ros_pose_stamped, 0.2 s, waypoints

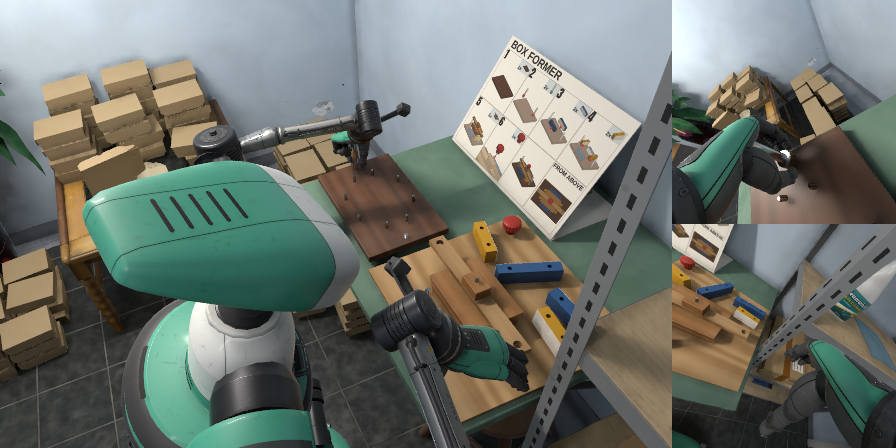R 382 -104 1007, 0 0 -100, 100 0 0, 96, tips 15 -12 123, 21 106 124, 4 106 125, -13 107 122, -28 104 102. L 372 615 846, 1 0 -100, 28 -96 0, 27, tips 15 -26 124, 24 -68 125, 6 -67 125, -10 -40 66, -22 -39 60. Base. Camera 165 -477 1743, 9 70 -71, 98 -20 -8
right_pose: {position: {x: 0.3819, y: -0.1039, z: 1.0070}, orientation: {x: 0.707, y: 0.707, z: 0.000, w: 0.001}}
right_gripper: {position: 0.0960}
right_thumb: {thumb_x: 0.0150, thumb_y: -0.0120, thumb_z: 0.1231}
right_index: {index_x: 0.0211, index_y: 0.1057, index_z: 0.1242}
right_middle: {middle_x: 0.0040, middle_y: 0.1062, middle_z: 0.1253}
right_ring: {ring_x: -0.0125, ring_y: 0.1067, ring_z: 0.1216}
right_little: {little_x: -0.0282, little_y: 0.1044, little_z: 0.1022}
left_pose: {position: {x: 0.3720, y: 0.6155, z: 0.8458}, orientation: {x: 0.990, y: 0.140, z: 0.006, w: 0.000}}
left_gripper: {position: 0.0267}
left_thumb: {thumb_x: 0.0151, thumb_y: -0.0257, thumb_z: 0.1243}
left_index: {index_x: 0.0237, index_y: -0.0676, index_z: 0.1254}
left_middle: {middle_x: 0.0059, middle_y: -0.0670, middle_z: 0.1253}
left_ring: {ring_x: -0.0101, ring_y: -0.0404, ring_z: 0.0658}
left_little: {little_x: -0.0216, little_y: -0.0390, little_z: 0.0598}
base: {forward: 0.0000, left: 0.0000, turn_left: 0.000}

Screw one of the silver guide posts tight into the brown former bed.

right_pose: {position: {x: 0.3816, y: -0.1039, z: 1.0059}, orientation: {x: 0.707, y: 0.707, z: 0.000, w: 0.000}}
right_index: {index_x: 0.0211, index_y: 0.1056, index_z: 0.1243}
right_middle: {middle_x: 0.0039, middle_y: 0.1062, middle_z: 0.1253}
right_ring: {ring_x: -0.0126, ring_y: 0.1067, ring_z: 0.1216}
left_pose: {position: {x: 0.3700, y: 0.6154, z: 0.8439}, orientation: {x: 0.975, y: 0.222, z: -0.001, w: 0.001}}
left_gripper: {position: 0.0191}
left_thumb: {thumb_x: 0.0151, thumb_y: -0.0297, thumb_z: 0.1243}
left_index: {index_x: 0.0237, index_y: -0.0626, index_z: 0.1254}
left_middle: {middle_x: 0.0059, middle_y: -0.0613, middle_z: 0.1251}
left_ring: {ring_x: -0.0102, ring_y: -0.0404, ring_z: 0.0659}
left_little: {little_x: -0.0215, little_y: -0.0390, little_z: 0.0598}
base: {forward: 0.0001, left: 0.0001, turn_left: -0.001}
